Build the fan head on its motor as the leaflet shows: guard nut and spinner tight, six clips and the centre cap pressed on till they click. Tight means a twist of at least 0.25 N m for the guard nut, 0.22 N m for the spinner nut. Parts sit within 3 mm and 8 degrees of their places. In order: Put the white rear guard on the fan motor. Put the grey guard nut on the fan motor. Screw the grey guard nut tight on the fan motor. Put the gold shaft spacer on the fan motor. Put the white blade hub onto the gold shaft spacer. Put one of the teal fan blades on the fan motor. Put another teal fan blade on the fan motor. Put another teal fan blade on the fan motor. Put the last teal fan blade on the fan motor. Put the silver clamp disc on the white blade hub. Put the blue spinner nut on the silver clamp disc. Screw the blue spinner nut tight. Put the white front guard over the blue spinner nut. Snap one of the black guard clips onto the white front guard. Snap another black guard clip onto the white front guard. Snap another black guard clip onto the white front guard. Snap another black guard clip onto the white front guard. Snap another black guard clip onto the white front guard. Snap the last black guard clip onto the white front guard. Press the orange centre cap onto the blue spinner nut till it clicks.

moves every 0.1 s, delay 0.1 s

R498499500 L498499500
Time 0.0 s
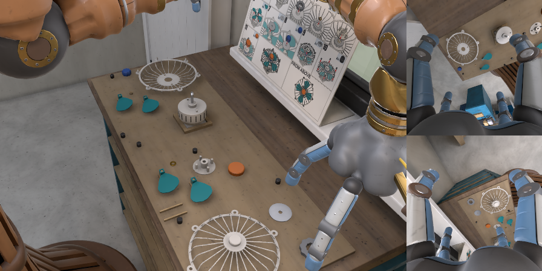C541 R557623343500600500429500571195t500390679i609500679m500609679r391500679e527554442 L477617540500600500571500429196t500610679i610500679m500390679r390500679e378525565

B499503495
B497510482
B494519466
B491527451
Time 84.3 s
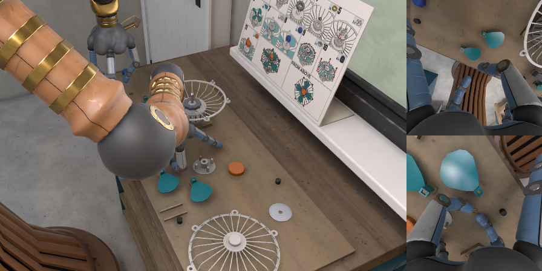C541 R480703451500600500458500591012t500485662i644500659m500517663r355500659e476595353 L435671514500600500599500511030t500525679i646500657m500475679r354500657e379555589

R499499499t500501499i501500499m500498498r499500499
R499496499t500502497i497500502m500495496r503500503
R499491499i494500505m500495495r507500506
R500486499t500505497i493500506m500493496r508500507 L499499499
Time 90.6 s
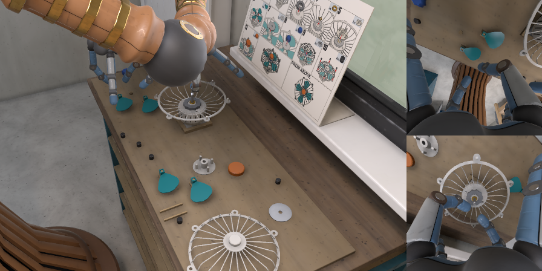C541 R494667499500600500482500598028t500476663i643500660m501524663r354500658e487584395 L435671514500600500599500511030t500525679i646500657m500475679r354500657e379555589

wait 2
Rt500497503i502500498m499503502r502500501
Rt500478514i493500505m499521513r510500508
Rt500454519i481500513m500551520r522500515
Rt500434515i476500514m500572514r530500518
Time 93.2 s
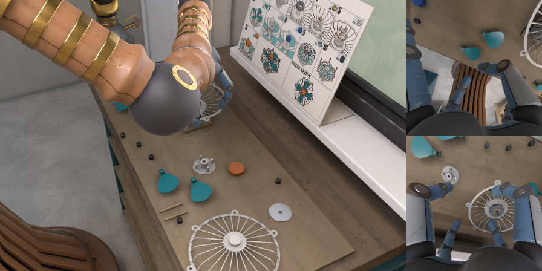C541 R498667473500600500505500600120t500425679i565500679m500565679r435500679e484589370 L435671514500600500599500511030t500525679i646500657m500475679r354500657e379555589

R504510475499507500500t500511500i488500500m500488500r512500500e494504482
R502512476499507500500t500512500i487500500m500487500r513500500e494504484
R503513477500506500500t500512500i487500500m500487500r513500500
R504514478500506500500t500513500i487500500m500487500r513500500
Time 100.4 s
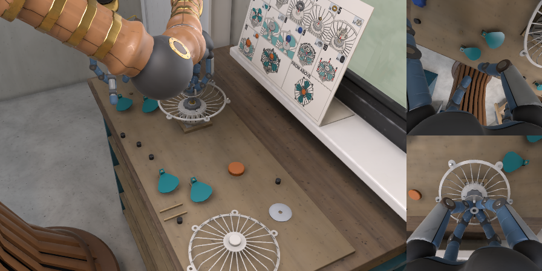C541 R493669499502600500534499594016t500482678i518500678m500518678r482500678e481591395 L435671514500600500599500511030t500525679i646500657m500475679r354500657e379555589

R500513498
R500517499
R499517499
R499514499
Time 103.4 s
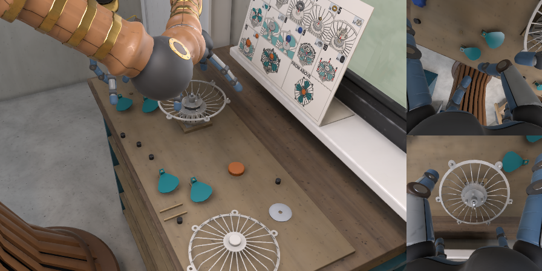C541 R493668499503600500535499594195t500390679i645500658m500609679r355500658e481591395 L435671514500600500599500511030t500525679i646500657m500475679r354500657e379555589

R500499493500501500500t500510500m500496500
R500498487500502500500t500513500m500491500
R500498485500502500500t500512500m500489500
R500498485500502500500t500508499m500490499
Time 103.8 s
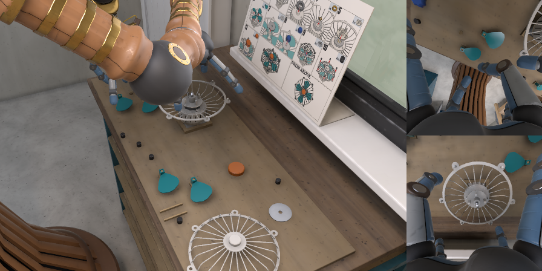C541 R493667496503600500536499593182t500400679i646500658m500602680r355500658e481592393 L435671514500600500599500511030t500525679i646500657m500475679r354500657e379555589

R500499482500503501500t500505500m500490499e500502485
R500501477500503501500t500504500m500489500e499503481
R500501474500504500500t500505500m500488500e497505478
R499502473500504500500t500507500m500488500
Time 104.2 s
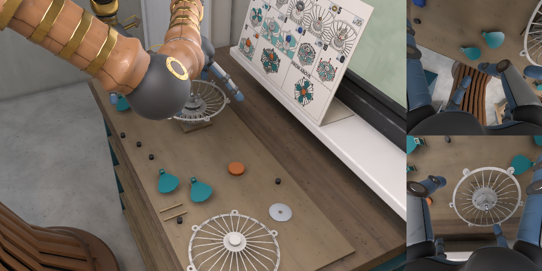C541 R493668488502600500540499592162t500408679i646500658m500590679r355500658e480594385 L435671514500600500599500511030t500525679i646500657m500475679r354500657e379555589

R500503473500505500500t500508500m500489500
R500504473500505501500t500508500m500488500
R501504473499505501500t500507500m500488500
R501505472499505500500t500507500m500488500
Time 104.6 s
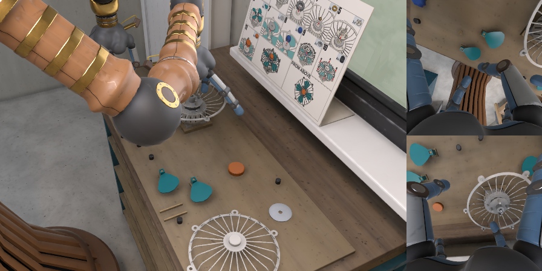C541 R493669476502600501547499588139t500417679i646500658m500575679r355500658e477598374 L435671514500600500599500511030t500525679i646500657m500475679r354500657e379555589

R500507471500505500500t500508500m500488500
R500508471500505501500t500508500m500488500e492504477
R501508473499506501500t500508500m500488500
R501508474499506500500t500510500m500488500
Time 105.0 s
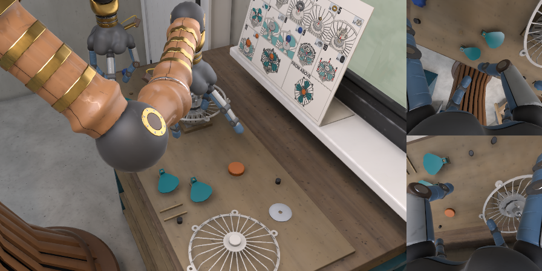C541 R494672465501600501553499585118t500425679i646500658m500563679r355500658e472601363 L435671514500600500599500511030t500525679i646500657m500475679r354500657e379555589

R500509474500505500500t500512500m500488500
R501509474500505501500t500512500m500488500
R501509474499505501500t500512500m500488500
R500510474499505500500t500512500m500488500
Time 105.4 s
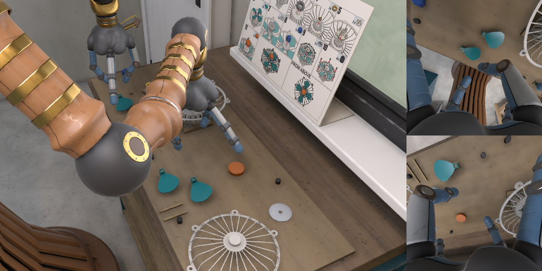C541 R494677453501600500561499579088t500440679i646500658m500547679r355500658e466603353 L435671514500600500599500511030t500525679i646500657m500475679r354500657e379555589

R499511475500505500500t500512500m500487500
R500510477500505500500t500512500m500487500e492501484
R500510478499504500500t500512500m500487500
R500510478499504501500t500512500m500494500
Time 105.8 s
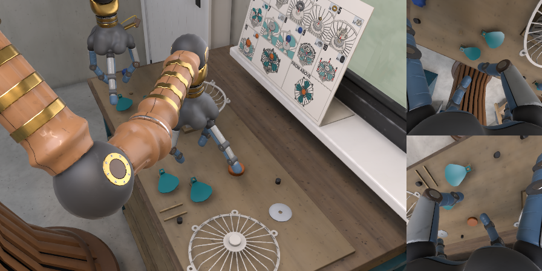C541 R494681442501600500567499575058t500455679i646500658m500533679r355500658e461605344 L435671514500600500599500511030t500525679i646500657m500475679r354500657e379555589

R499511480500504501500t500512500m500494500
R499511482500503500500t500512500
R499509485500502500500t500501499m500496498
R499506489t500504498i498500501m500491496r502500502
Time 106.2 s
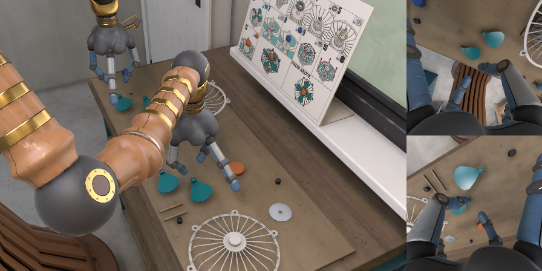C541 R494687434500600500570500571036t500470679i646500658m500526679r355500658e456605338 L435671514500600500599500511030t500525679i646500657m500475679r354500657e379555589

R499505492500501500500t500505500i500500499m500499500r499500500
R500505493500502500500t500504499i499500500m500497499r500500501
R500503495t500505498i496500504m500494497r505500504
Rt500501501i501500499m500503501r500501500
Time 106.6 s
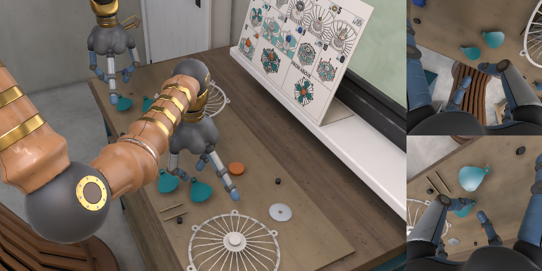C541 R494689431500600500572500569029t500474678i645500658m500522678r354500658e454606335 L435671514500600500599500511030t500525679i646500657m500475679r354500657e379555589

Rt500501500i501500500m500501500r499500499
Rt500503499i497500502m500497499r497500497
R499500499t500501501i502500498m500503502r495500496
R499506499499499500500
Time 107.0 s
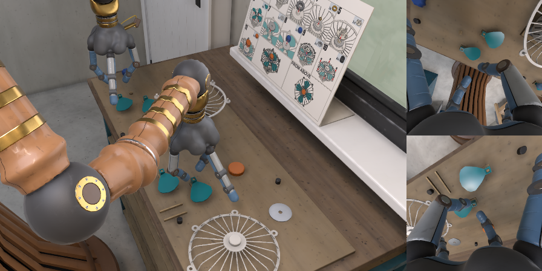C541 R494689431500600500572500569024t500476677i643500660m500520676r359500662e454606335 L435671514500600500599500511030t500525679i646500657m500475679r354500657e379555589

R500513498r497500497
R500515499r496500496
R500512499m500501500r496500496
R499507499r495500496
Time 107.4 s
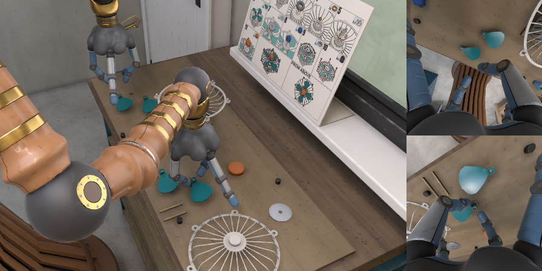C541 R494695430500600499571501570029t500476679i646500657m500524679r359500662e453606336 L435671514500600500599500511030t500525679i646500657m500475679r354500657e379555589

hold
Rr496500496
Rr499500499
Rt500504500m500497500
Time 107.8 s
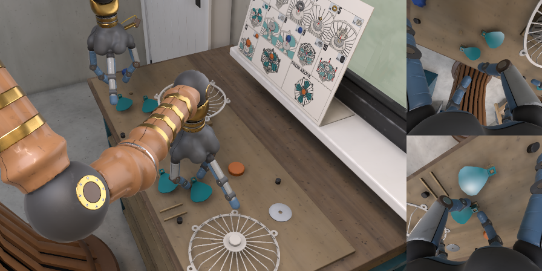C541 R494696430500600499571501570029t500476679i646500657m500525679r354500658e453607337 L435671514500600500599500511030t500525679i646500657m500475679r354500657e379555589

R500500501t500506500m500495500
Rt500506500m500495500
Rt500506500m500494500
R499500500t500506500m500494500
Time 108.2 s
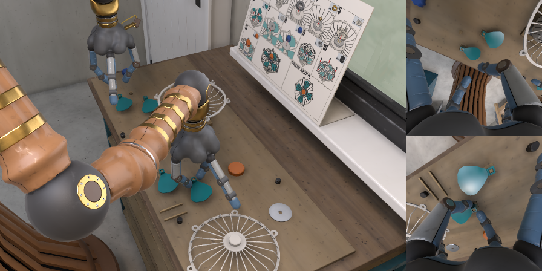C541 R495696431500600499571501570019t500481679i646500657m500520679r354500658e453607337 L435671514500600500599500511030t500525679i646500657m500475679r354500657e379555589

Rt500506500m500494500
Rt500502499m500494499
Rt500503499m500498499
R500498499t500506497i498500502m500494497r502500502
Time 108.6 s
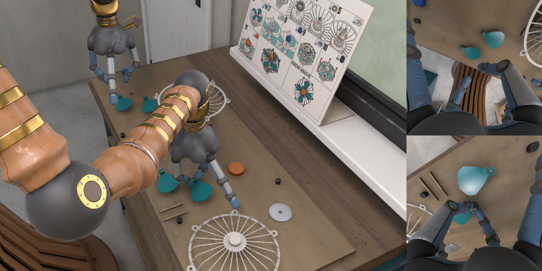C541 R495696431500600499571501570011t500485680i646500657m500515680r354500658e453607337 L435671514500600500599500511030t500525679i646500657m500475679r354500657e379555589

R499493499t500507497i495500505m500493496r506500505
R499487500t500505497i493500506m500495497r507500506
R499484500t500505497i492500506
R499485499i493500505m500494497r506500505
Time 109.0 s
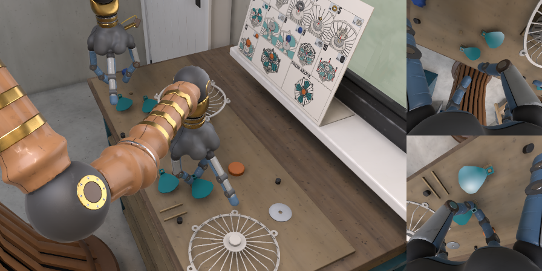C541 R494693431500600499571500570009t500486680i641500662m500515679r360500662e453607337 L435671514500600500599500511030t500525679i646500657m500475679r354500657e379555589

R499491499t500504498i492500506m500495497r505500504
Rr503500502
Rr499500499
Ri498500501r499500499
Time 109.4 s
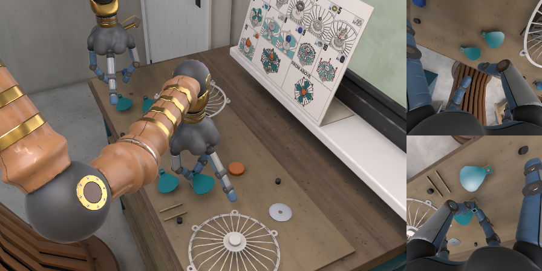C541 R494690431500600499571500570009t500487679i632500668m501515679r365500667e454606336 L435671514500600500599500511030t500525679i646500657m500475679r354500657e379555589

R499499501500499500500r502500501
R499495510501492500500
R499491520501482500500
R498485531501472500500m498495498r503500502
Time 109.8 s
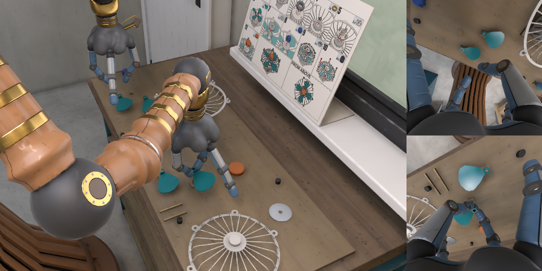C541 R494688434500600500565500576009t500487679i631500669m501515679r366500667e455605337 L435671513500600500599500511030t500525679i646500657m500475679r354500657e379555589

R497481538501463500500e542478526
R496478541501458500500e545473530
R496477541501456500500i498500501m499493496r503500502e542471533
R496476539502455500500t500505498i496500502m499492496r504500503
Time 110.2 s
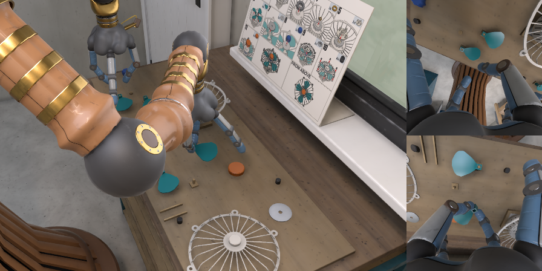C541 R494680451500600500512500599009t500487679i631500669m500515679r368500669e472596347 L435671514500600500599500511030t500525679i646500657m500475679r354500657e379555589

R497475537502454501500t500506497i494500503m499491495r505500503
R497476537502454500500i494500504r505500503
R499478539503454500500i495500503
R498480539503454500500r504500502e524469539
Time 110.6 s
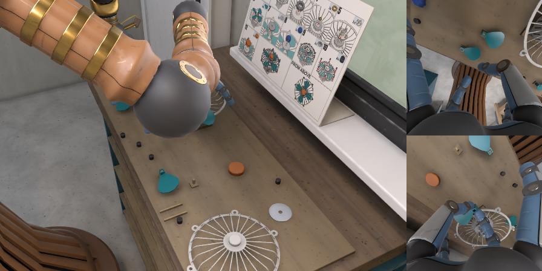C541 R493670468499600502445498583008t500487679i625500672m500515679r374500672e488583362 L435671514500600500599500511030t500525679i646500657m500475679r354500657e379555589

R497481538503454499500e521469539
R496482538503454499500i498500501r503500502
R495484538503454499500
R496490539503454499500
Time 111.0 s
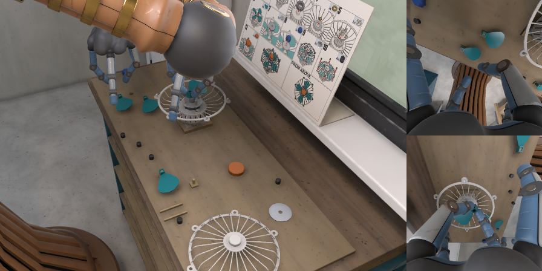C541 R492662486497600503404497526008t500487679i622500674m500515679r377500674e497570379 L435671514500600500599500511030t500525679i646500657m500475679r354500657e379555589

R498498539503455499500
R498510533503458498500e498492537
R498521524503464498500e494500529
R499525512503475499500e493506518
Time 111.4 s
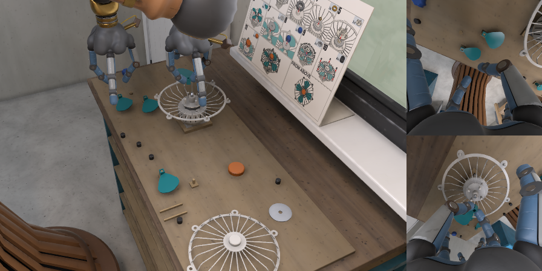C541 R491664502496600504408498461008t500487679i622500674m500515679r378500675e499563397 L435672514500600500599500511030t500525679i646500657m500475679r354500657e379555589

R500523502502486499500
R500513498502494499500
hold
Rt500505498m500493497r499500499
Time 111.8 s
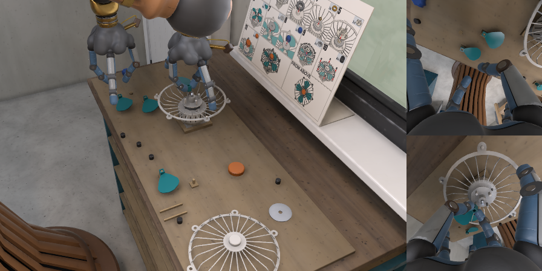C541 R491672505496600506418500443008t500487679i622500674m500515679r378500675e496565402 L435671514500600500599500511030t500525679i646500657m500475679r354500657e379555589

Rt500503498i503500498m500495498r497500498
Ri506500497r495500496
Ri507500496m499495497r494500496
Ri506500497r494500497
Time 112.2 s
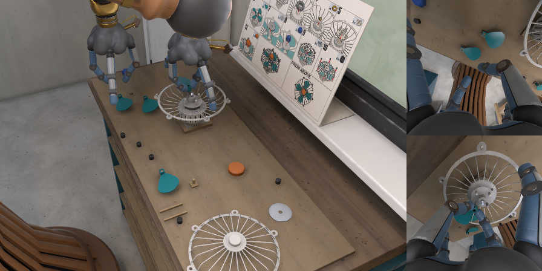C541 R491672505496600506417500444009t500486679i625500672m500515679r375500672e496565402 L435671514500600500599500511030t500525679i646500657m500475679r354500657e379555589

hold
R500500498i503500498r497500499
hold
Rr497500498
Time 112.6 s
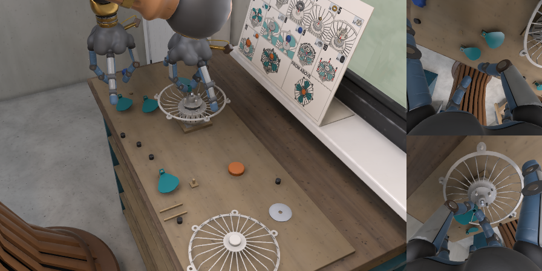C541 R491672505496600506417500444009t500486679i630500669m500515679r369500669e496565402 L435671514500600500599500511030t500525679i646500657m500475679r354500657e379555589

Rr496500497
R499499498501498501500
R498500498502494501500
R498501497502493501500
R498501498501495501500
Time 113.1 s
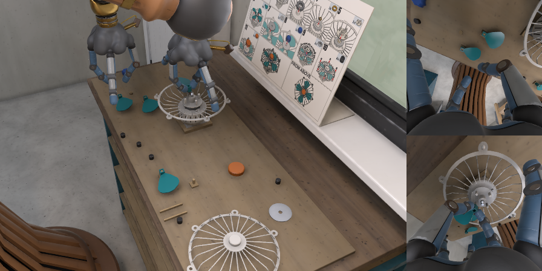C541 R491672505495600507420501440009t500486679i631500669m500515679r365500667e496566401 L435671514500600500599500511030t500525679i646500657m500475679r354500657e379555589

R498502499501498501500
R498504499
R499506499499501499500
R500506499497502498500
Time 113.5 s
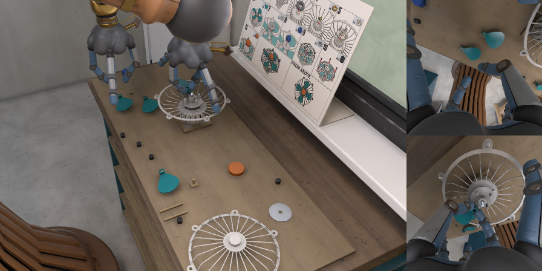C541 R490674504493599508423500437009t500486679i631500669m500515679r365500666e496567400 L435671514500600500599500511030t500525679i646500657m500475679r354500657e379555589

R500505500495503497500
R500504501494504497500
R500503501495504497500
R500502500496503497500
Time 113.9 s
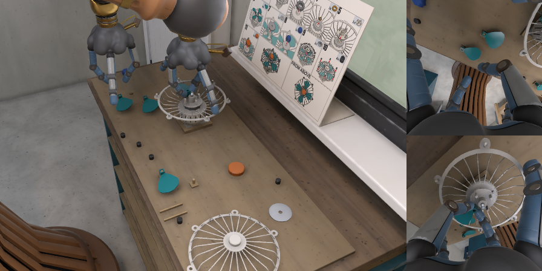C541 R490677505497600501420499440009t500486679i631500669m500515679r365500666e494567406 L435671514500600500599500511030t500525679i646500657m500475679r354500657e379555589

R499502499497502498500
R499502500498502498500
R499501499498501498500
hold
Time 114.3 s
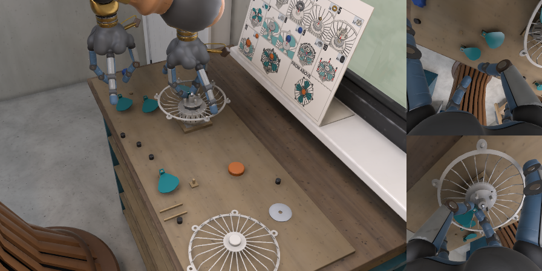C541 R491678505500600497417498444009t500486679i631500669m500515679r365500666e493567411 L435671514500600500599500511030t500525679i646500657m500475679r354500657e379555589

hold
hold
R499499499t500502499m499498499
R499498499t500499500m500499500
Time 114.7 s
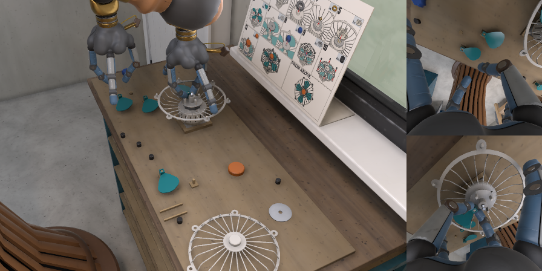C541 R491678505501600495417498444009t500486679i631500669m500515679r365500666e493567412 L435671514500600500599500511030t500525679i646500657m500475679r354500657e379555589

Rm500501500
Rt500498500m500502500 L500500499
Rt500498500m500503500 L506504502500500501500
R500497499500501500500t500497500m500503500 L513509506501500502500
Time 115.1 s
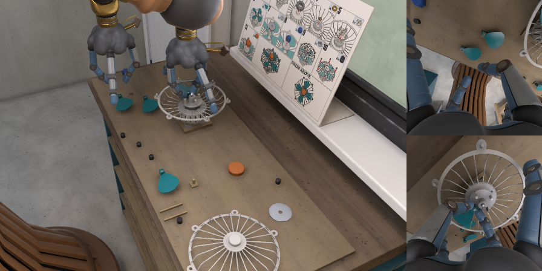C541 R490678505501600495417498444012t500485679i631500669m500517679r365500666e493567412 L435672514499600500599501511030t500525679i646500657m500475679r354500657e379555589

R500490498500502500500t500494500i506500496m500505500r496500497 L522518510501500504500
R500481496501505500500i510500493r493500494e507489496 L527526513501500505500
R499473491501516500500i511500492r492500493e509489488 L529528515501500505500
R497469484501528500500i509500493r493500494e508498478 L527525514501500504500
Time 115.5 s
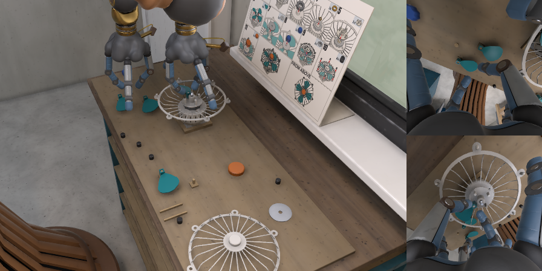C541 R490672504501600496414499450023t500479679i637500664m500521679r360500663e495564410 L445681519493600501599507511030t500525679i646500657m500475679r354500657e387558585

R492475474501537500500i506500495e501518464 L521518510501500502500
R489484465501543499500i504500497e497527456 L515511507501500501500
R489493461501545499500r499500499e495526456 L508504504
R490501460501545500500i501500499e491526457
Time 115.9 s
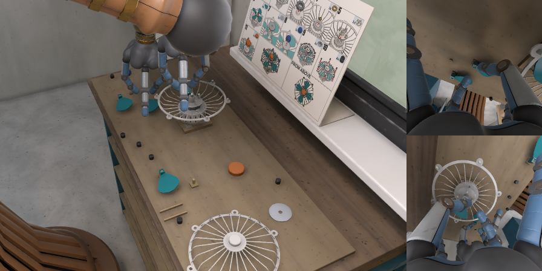C541 R487663493501600498400501506024t500478679i646500658m500522679r354500658e496569394 L454689524488599502599511511030t500525679i646500657m500475679r354500657e395561579

R490506461501546501500e486528458
R490509462500546501500
R490512463500545501500i503500497
R490514463500545501500
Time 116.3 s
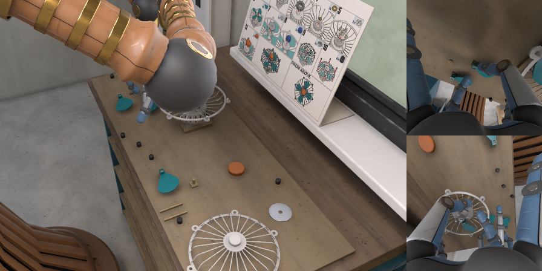C541 R483665476499600501428499569024t500478679i642500661m500522679r354500658e490581374 L454689524489599502599511511030t500525679i646500657m500475679r354500657e395561579

R490515464500545501500
R491515466500545502500
R491516466500545502500e461530468
R491518467500544502500i504500496e462525470
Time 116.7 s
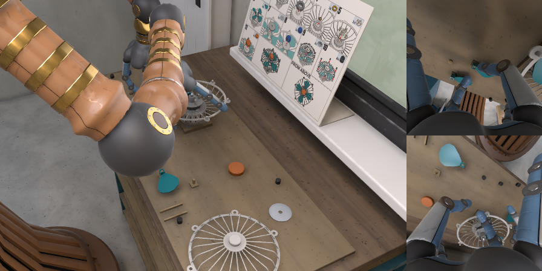C541 R479672461498600503490497599024t500478679i643500660m500522679r354500657e475597357 L454689524489599502599511511030t500525679i646500657m500475679r354500657e395561579

R491519466500543502500e464520471
R491519466499542502500e474509470
R491520467499540502500i503500497e475507473
R492521470500537502500e466512477
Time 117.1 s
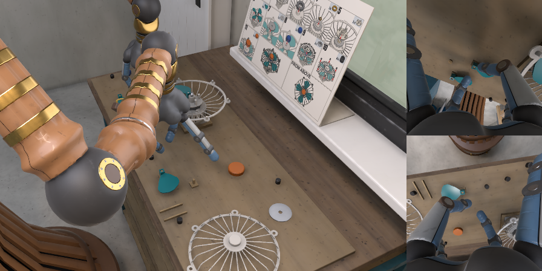C541 R475681446498600505553497584024t500478679i643500660m500522679r354500657e459605342 L454689524489599502599511511030t500525679i646500657m500475679r354500657e395562579

R493518478500529502500
R495514488500520502500i503500497
R497508495499510501500
R499502498499503501500
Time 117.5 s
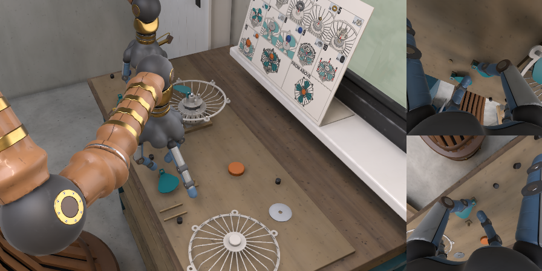C541 R473688438497600507582499557024t500478679i642500661m500522679r354500657e445610334 L454689524489599502599511511030t500525679i646500657m500475679r354500657e395561579

Ri503500497
hold
hold
Ri503500497
Ri503500497
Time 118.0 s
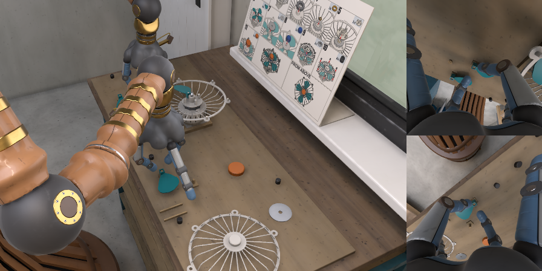C541 R473688438496600506583500556024t500478679i640500663m500522679r354500657e444611334 L454689524489599502599511511030t500525679i646500657m500475679r354500657e395562579

Ri503500497 L499499500
Ri503500497
Ri503500497
Ri504500496
hold
Ri506500495 L498503500
L498511501501501500500
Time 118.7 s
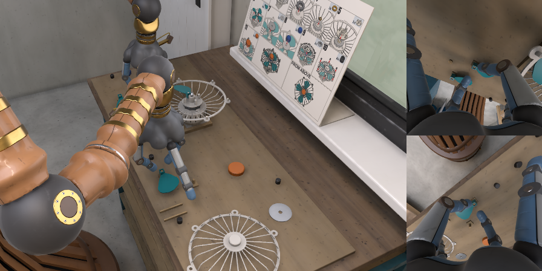C541 R473688438496600506583500556024t500478679i637500666m500522679r354500657e444611334 L454689524489599502599511511030t500525679i646500657m500475679r354500657e395561579

L499516501501502500500
Ri505500496 L499515500
Ri505500496 L498510501
Ri505500496 L498504501
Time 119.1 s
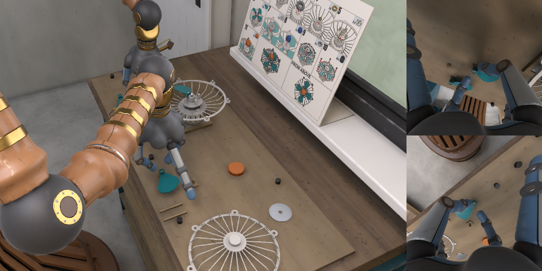C541 R473688438496600506583500556024t500478679i639500663m500522679r354500657e444611334 L454695524489599503599511509030t500525679i646500657m500475679r354500657e396565577

Ri505500496
L499499499
hold
Ri502500498 L499500499t500495500m500505500
L500501499
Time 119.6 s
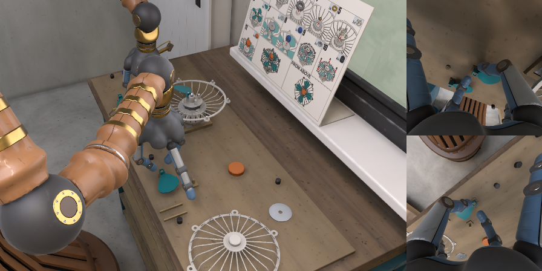C541 R473688438496600506583500556024t500478679i644500659m500522679r354500657e444610334 L454696525489599503599511509030t500525679i646500657m500475679r354500657e396565577

Lt500495500m500505500
Lt500495500m500506500
Lt500495500m500505500
Lt500495500m500506500
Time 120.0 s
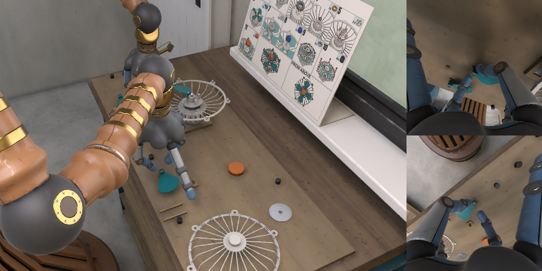C541 R473688438496600506583500556024t500478679i644500659m500522679r354500657e444610334 L454696525489599503599511509019t500519679i646500657m500481679r354500657e396566577

Lt500494500m500506500
Lt500500499m500506499
L499497500t500497498i499500501m500504497r500500501
L499491500t500494496i495500504m500509494r504500504
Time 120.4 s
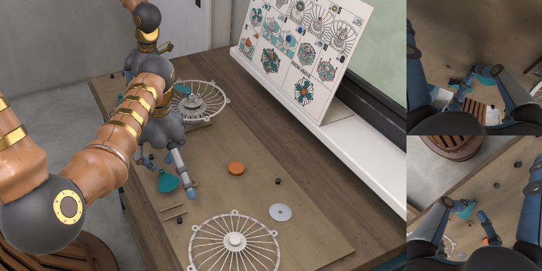C541 R473688438496600506583500556024t500478679i644500659m500522679r354500657e444610334 L454696525489599503599511510011t500515680i646500657m500485680r354500657e396565577

L501486499t500495498i493500506m501505496r507500506
L502485499i493500506r508500506
L503489499i492500506r508500506
L501494499m500505498r508500506
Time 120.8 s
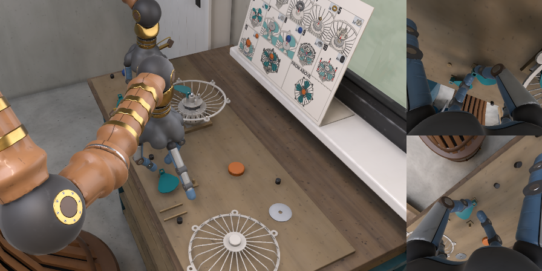C541 R473688438496600506583500556024t500478679i644500659m500522679r354500657e444611334 L454692525489599503599511510009t500515679i641500662m500486679r360500663e396563578

Li496500503
Li496500503m499504498
hold
L498494499
